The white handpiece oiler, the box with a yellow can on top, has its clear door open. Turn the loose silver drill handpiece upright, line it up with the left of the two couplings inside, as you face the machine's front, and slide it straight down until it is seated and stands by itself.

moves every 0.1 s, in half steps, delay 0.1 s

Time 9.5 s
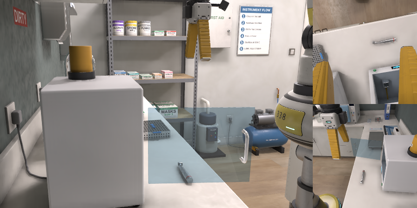C513 R528515473500600500521500402111e625406496

hold
R500502498500496500500
R497502494498488502500
R495504488498478504500
R493506485496472504500
R490508483497468506500
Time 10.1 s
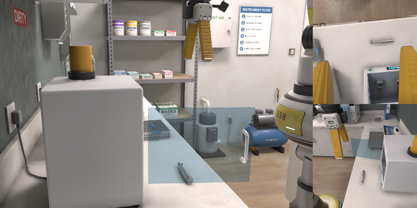C513 R528515471498600499533499405111e625406496

R490508483497466506500
R492508483494466505500
R490508483494466505500
R490510483495466507500
R492510483495466507500
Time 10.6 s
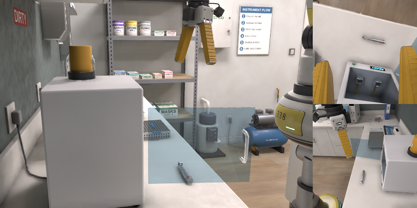C513 R525518466494600493562498421111e623406495

R493510485494466505500
R491510485494466505500
R490510483494466505500
R494512482494466505500
R495512484494466505500
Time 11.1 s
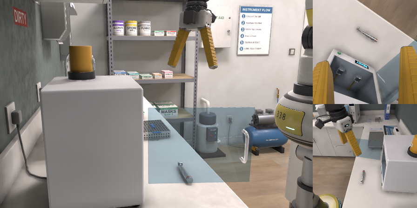C513 R523521462493599486584498446111e621407494

R493512485494468503500
R490516483492466503500
R492518483492466503500
R493520485494468501500
R492526483494468501500
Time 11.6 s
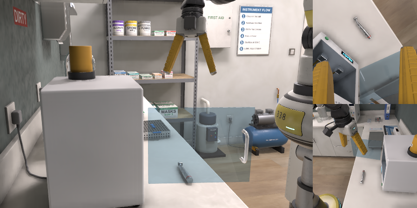C513 R521525457495598479596499473111e615409493

R490536483492466503500
R492544483492466503500
R492556481492466501500
R490572479494466501500
R490572483496472500500
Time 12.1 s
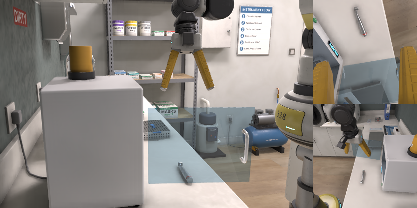C513 R519536452502596472600500505111e603414491

R495556488496482498500
R499534494498490500500
R500514498
R500502500500500500500
hold
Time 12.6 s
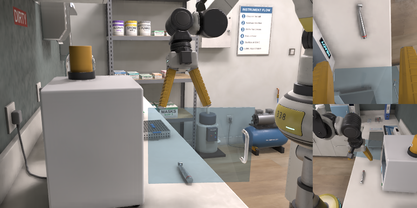C513 R517549450506595470598500521111e592422488

hold
R500504500
R500514500e500514500
R500526500e502528500
R500538500e500540500
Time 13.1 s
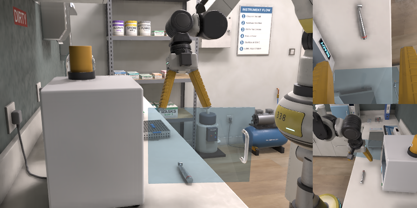C513 R517550450506595470598500521111e592423488

R500548500e496546498
R500554500e494548499
R500546500e496544498
R500544500e498544500
R500546500e498544500
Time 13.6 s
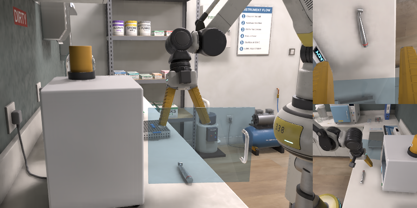C513 R517564450506595470598500521111e591435488

R500542500e498540500
R500538500e500538500
R502536500e502538500
R500536500e502538500
R500538500e500538500
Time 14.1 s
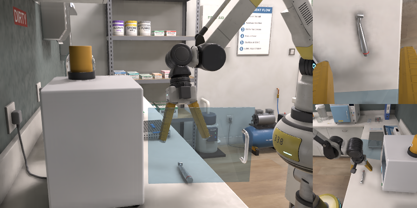C513 R517575450506595470598500521111e591446488

R500540500e500540500
R500536500e502540500
R500530500e508538501
R500518500e506524501
hold
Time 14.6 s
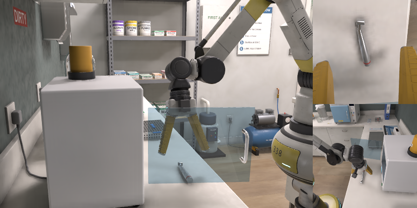C513 R517584450506595470598500521111e592457488

hold
hold
hold
hold
R499518494
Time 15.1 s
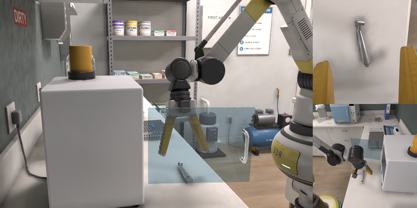C513 R517585450506595470598500521111e593458488

R499536488
R499546486500498500500
R501546486
R501540488
R501530490
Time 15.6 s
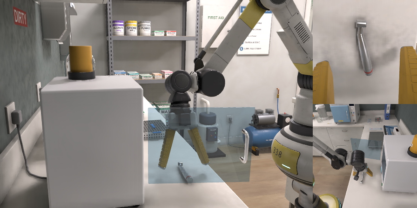C513 R517594447507595470598500522111e587463486

R502514496
hold
R500500500
hold
hold
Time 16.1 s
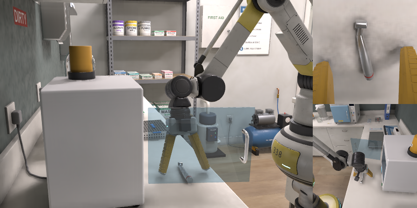C513 R518598445507595470598500522111e585465484

hold
R500500500500500500460
R500500500500500500460
R500500500500500500460
hold
R500500500500500500460
R500500500500500500460
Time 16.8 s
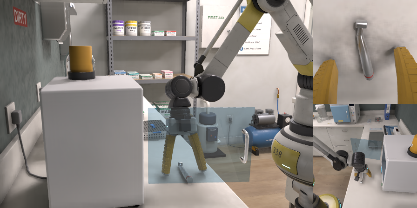C513 R518598445507595470598500522083e585465484

R500500500500500500460
R500500500500500500460
R500500500500500500471
hold
hold
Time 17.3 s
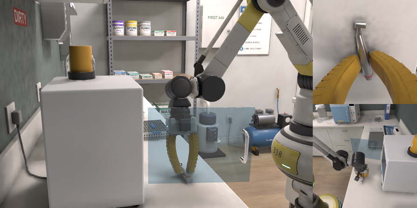C513 R518598446506595470598500522016e585465484

hold
R500480500502496504500
R498458498507492509500
R496444496512486517500
R491440495514482523500
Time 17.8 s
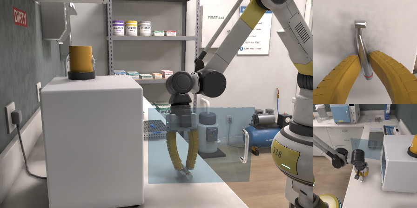C513 R517593445504596472597503525016e588462484

R487444493514480525500
R489450491514478527500
R489458491514480527500
R487462491516480527500
R487466489516480525500
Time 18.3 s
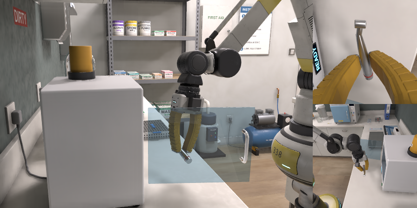C513 R515580444488598484589518543016e602453484

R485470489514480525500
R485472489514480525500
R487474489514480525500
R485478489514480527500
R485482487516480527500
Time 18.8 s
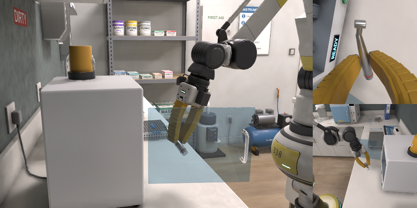C513 R510570441466594495571529564016e610449483

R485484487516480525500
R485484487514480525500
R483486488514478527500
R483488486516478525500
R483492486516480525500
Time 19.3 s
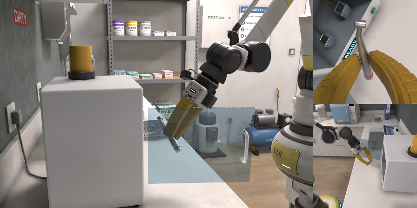C513 R506566437444583499549533581016e613448481

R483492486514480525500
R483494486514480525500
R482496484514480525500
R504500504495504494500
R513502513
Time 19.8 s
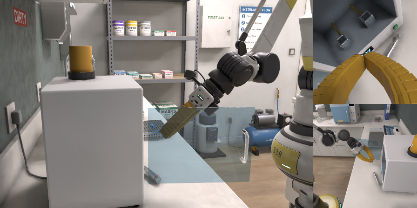C513 R501564434428570498527529592000e611450477

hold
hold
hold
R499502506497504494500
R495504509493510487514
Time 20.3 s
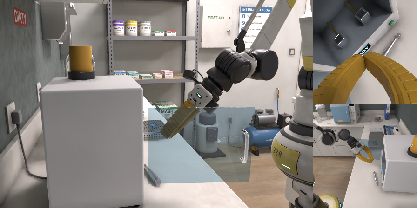C513 R503564434432573499532531590000e613449479

R491508513486514481508
R489508517484516475510
R492510519482518474500
R490510519482520474500
R490510519484518473504
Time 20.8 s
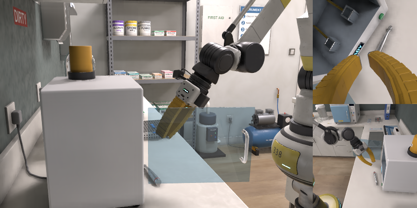C513 R501566438447585497549534580009e610449481

R492510519484518473506
R489512517482518474500
R489514517482518474500
R489514517484518473500
R489514517484518473506
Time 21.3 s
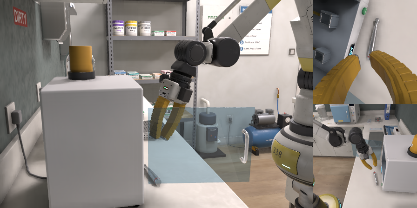C513 R498569443469594489571531563018e603452484

R489516517482518474500
R489518515482518474503
R489522513482518474500
R489526511484518473500
R493530507486514479500
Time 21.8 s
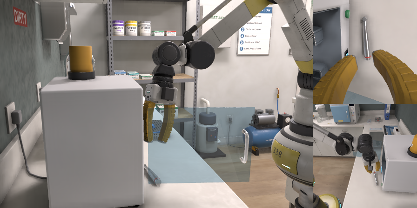C513 R495574447490597476587521545029e592459487

R494530501491510487500
R498518498
R500506500500502498504
hold
hold
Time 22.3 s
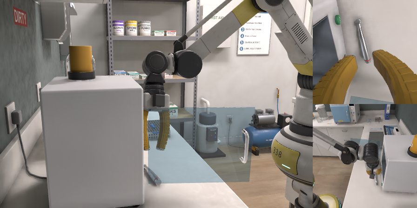C513 R494580448498595470592514536029e585464488

hold
R500500500500498500497
hold
hold
R500512496
